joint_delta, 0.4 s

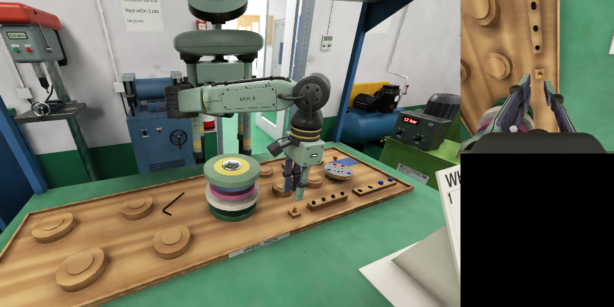R joints 26 104 -82 86 104 -99 -40, 753 169 90, -1 -1 -100, 98 20 -1, 25. Torso joints 616. Base. Camera 1175 -23 418, -89 6 -45, 7 100 -1

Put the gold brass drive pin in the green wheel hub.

R488488481500487523506499
